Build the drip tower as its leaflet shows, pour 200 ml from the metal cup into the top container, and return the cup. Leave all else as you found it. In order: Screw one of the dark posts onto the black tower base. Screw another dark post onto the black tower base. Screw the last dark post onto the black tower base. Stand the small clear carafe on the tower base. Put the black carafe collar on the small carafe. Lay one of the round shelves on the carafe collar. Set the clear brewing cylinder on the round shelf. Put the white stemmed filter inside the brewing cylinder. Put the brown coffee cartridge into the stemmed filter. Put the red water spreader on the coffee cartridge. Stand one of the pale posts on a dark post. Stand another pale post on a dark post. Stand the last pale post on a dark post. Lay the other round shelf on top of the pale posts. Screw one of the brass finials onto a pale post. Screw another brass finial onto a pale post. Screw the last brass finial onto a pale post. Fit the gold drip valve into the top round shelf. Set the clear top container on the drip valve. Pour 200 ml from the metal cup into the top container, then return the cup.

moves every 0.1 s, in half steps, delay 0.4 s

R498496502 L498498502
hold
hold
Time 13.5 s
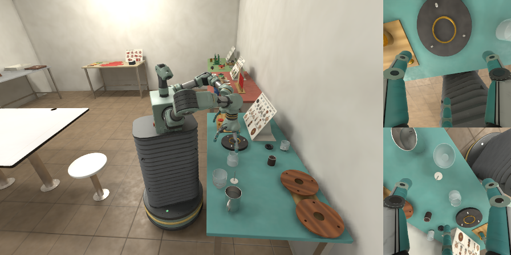C530 R547645459500600500475500597142t500418647i571541647m429541647e490567421 L556665554500600500525500403142t500582647i571459647m429459647e525599616

R496498500
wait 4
R498496502
Lt500499500i499501500m501500500
R488500494 L496496500500498500500t500491500i492505500m508505500
R473506483 L496496500500494500500t500488500i490506500m510506500
R451516462 L496496500500492500500t500489500i490506500m510506500
R428526443 Lt500492500i491505500m509505500
R409534429 Lt500494500i490505500m510506500
R397536426 Lt500495500i490505500m510506500
R393536428498500500500 L498498502t500495500i490505500m509505500
R394534432 Lt500493500i490506500m510506500
R408536445 Lt500492500i490506500m510506500
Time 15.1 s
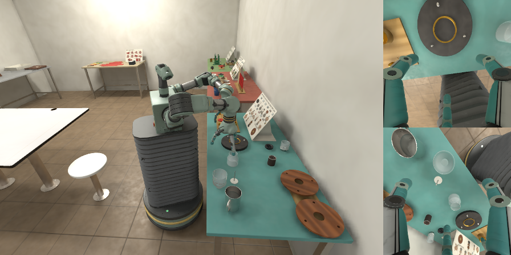C530 R542646455500600500475500597142t500418647i571541647m429541647e483570417 L556665554500600500528500404123t500570647i560465647m440465647e525599616

R433536462 Lt500492500i490506500m510506500
R461530479 Lt500492500i490506500m510506500
Lt500492500i490506500m510506500
Lt500491500i490506500m511506500
R496498502 Lt500490500i489506500m511506500
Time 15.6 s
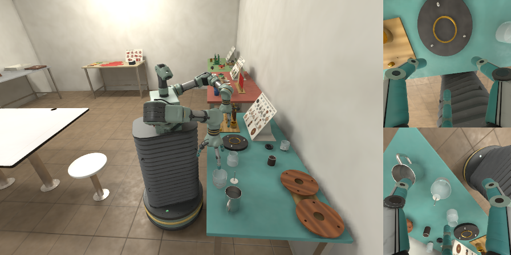C530 R522654440501600501475500597142t500418647i571541647m429541647e458574413 L556665553500600500529500404096t500560647i546473647m454473647e525599616

Lt500488500i489507500m511506500
Lt500488500i495503500m505503500
Lt500487500i495503500m505503500
Lt500487500
R498496500 L496496502t500496499i492505498m508504498
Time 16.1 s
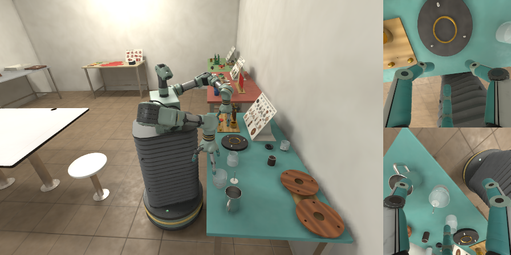C530 R516659436500600500475500597142t500418647i571541647m429541647e454575413 L556665553500600500529500404061t500546647i530482647m470483647e525599616

R496494500 Lt500489496i484510493m516509493
Lt500496498i496502498m504502498
R496496502 L496496502t500498500i505497501m495498501
Lt500502502
hold
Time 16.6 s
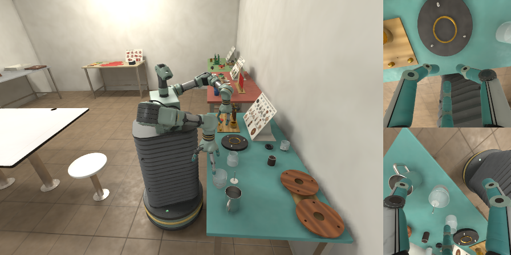C530 R515659436500600500475500597142t500418647i571541647m429541647e454575413 L556665553500600500529500404036t500528647i522487647m478487647e525599616

hold
B500500499
B500501494
B500502486
B500503476
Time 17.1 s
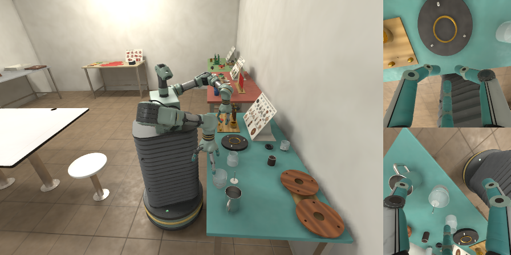C530 R515659436500600500475500597142t500418647i571541647m429541647e453575413 L556665554500600500529500404033t500525646i521488646m479488646e525598617

B501504465
B501505455
B501506447
B501507440
B502508432
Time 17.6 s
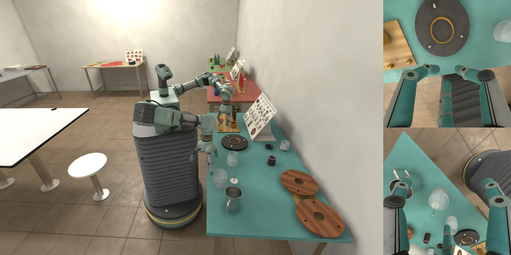C530 R511659434500600500479500598142t500418647i571541647m429541647e449575414 L556665550500600500525500403035t500526646i522487646m478488646e528598614

B502509426
B502509421
B502510418
B502510415
B502510414
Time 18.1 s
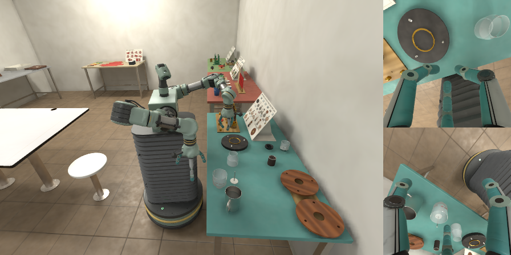C530 R490659426500600500498500600142t500418647i571541647m429541647e424575418 L556665532500600500506500400035t500526646i522487646m478488646e541598600

B502510413
B502510415
B501509418
B501509422
B502509427
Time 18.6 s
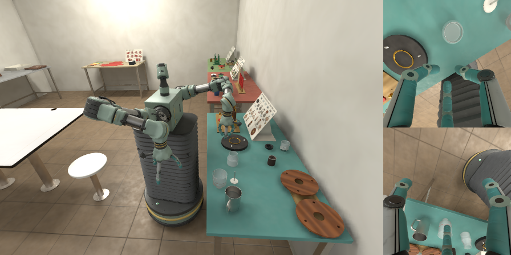C530 R455659423500600500527500596142t500418647i571541647m429541647e390575434 L549665505500600500477500403035t500526646i522487646m478488646e554598574

B502508433
B501507440
B501506448
B501505457
B501504466
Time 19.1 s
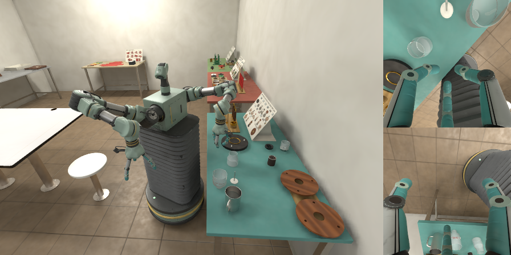C530 R422659430500600500553500585142t500418647i571541647m429541647e363575459 L535665481500600501450500413035t500526646i522487646m478488646e560598547

B500503476
B500501486
hold
hold
hold
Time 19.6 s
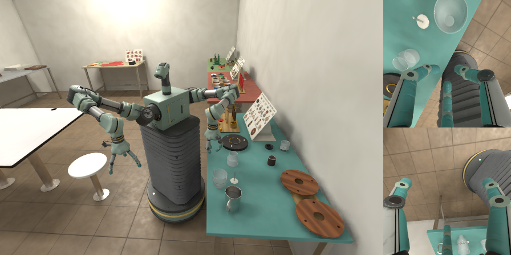C530 R404659438500600500566500575142t500418647i571541647m429541647e350575477 L524665470500600501437500423035t500526646i522487646m478488646e559598529

hold
hold
hold
hold
L516500511500492500500
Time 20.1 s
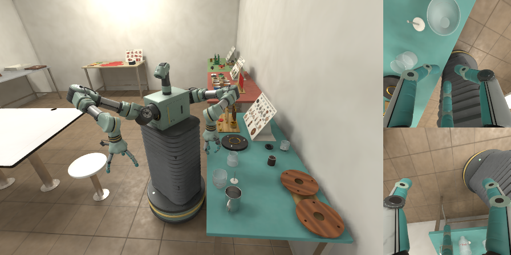C530 R400659439500600500569500573142t500418647i571541647m429541647e348575480 L521665467500600500434500425035t500526646i522487646m478488646e559598527

L537502521500484500500
L569508536500472500500
L590510545500462500500
L606514554500456500500
L612516558500452500500
L612518562500452500500
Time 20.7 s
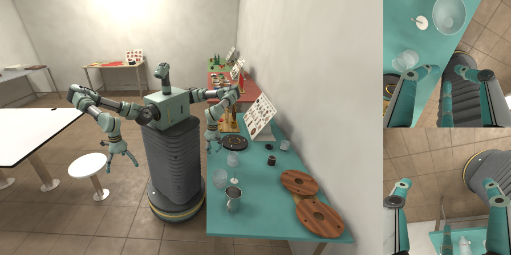C530 R400659439500600500569500573142t500418647i571541647m429541647e348575480 L525665469500600501438500422035t500526646i522487646m478488646e560599528

L610520564500450500500
L607526570500450500500
L601528574500450500500
L587530587500452498500
L572526600500452498500
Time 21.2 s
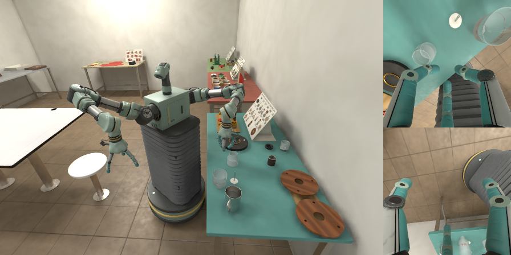C530 R400659440500600500569500573142t500418647i571541647m429541647e348575480 L545668479500600500463500407035t500526646i522487646m478488646e572601543

L554518614500452498500
L542508623500452500500
L533502627500452500500
L529496627500450500500
L527492629500450500500
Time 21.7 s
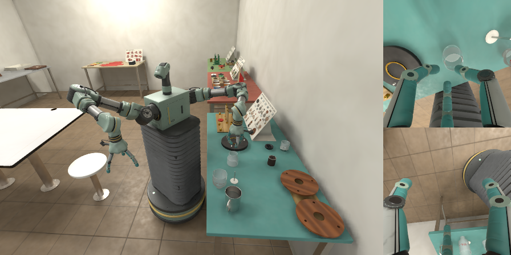C530 R400659439500600500569500573142t500418647i571541647m429541647e348575480 L565674495500600500498500400035t500526646i522487646m478488646e581606563

L527490629502450500500
L525488629502452502500
L525486627502452500500
L525484627500452500500
L523484629500450500500
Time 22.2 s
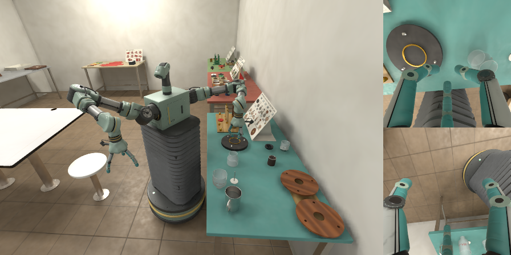C530 R400659440500600500569500573142t500418647i571541647m429541647e348575480 L573675523500600499537499407035t500526646i522487646m478488646e585609590

L525484629500450500500
L525484627502450500500
L525484627502452500500
L523482627502452500500
L523482627500452500500
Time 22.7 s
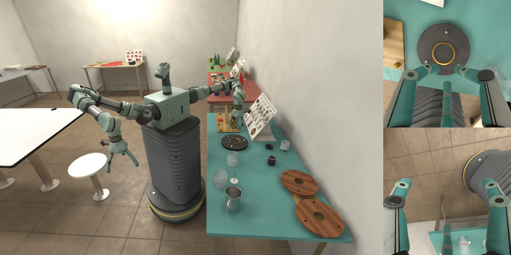C530 R400659440500600500569500573142t500418647i571541647m429541647e348575480 L578673547500600499564499423035t500526646i522487646m478488646e580612618

L522482625500450500500
L525484627502450500500
L525486627502450500500
L525484627502452500500
L525486627502452500500
